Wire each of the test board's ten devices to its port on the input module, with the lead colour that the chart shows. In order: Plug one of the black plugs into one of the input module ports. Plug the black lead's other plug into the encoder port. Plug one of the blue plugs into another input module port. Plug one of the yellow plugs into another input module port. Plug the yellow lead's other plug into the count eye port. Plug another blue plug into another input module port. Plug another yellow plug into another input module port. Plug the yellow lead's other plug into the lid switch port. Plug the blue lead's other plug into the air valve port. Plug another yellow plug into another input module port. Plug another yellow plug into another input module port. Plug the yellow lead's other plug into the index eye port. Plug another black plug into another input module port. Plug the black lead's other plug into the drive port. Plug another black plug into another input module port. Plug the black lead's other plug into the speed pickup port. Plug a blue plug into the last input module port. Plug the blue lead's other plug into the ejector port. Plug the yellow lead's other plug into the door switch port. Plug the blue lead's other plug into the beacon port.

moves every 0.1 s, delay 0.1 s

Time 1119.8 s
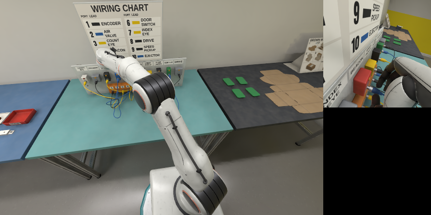C549 R459627427496592538600500510007t524546655i525588656m509562605r486557594l470556584e492555314 E492549

hold
Rt500504500i500496500
Rt500505500i500495500
Rt500501500i500495500
Rt500498499i500495500
Ri501495500
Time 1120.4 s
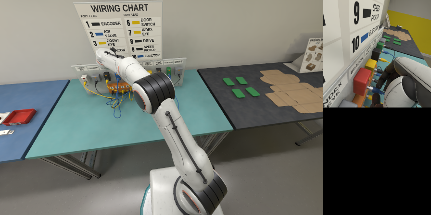C549 R459627427496592538600500510003t524548655i525583657m509562605r486557594l470556584e492555314 E492549

Ri501495500
Rt501506498i501496497m500500499r500500499l500500499
Rt502513495i502491494m500500496r500500496l500501497
Rt503519492i503486490m500500495l501500496
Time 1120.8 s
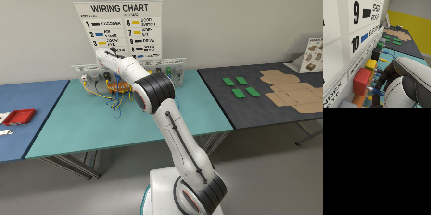C549 R459627427496592538600500510001t524549654i526580656m509562604r486557592l470556583e492555314 E492549

Rt502517493m500500495r500500496l501501496
Rt502517493i502484492m500500495r500500496l501501497
Rm500500496r500500496l500501497
Rm500500496r500501496l500501497
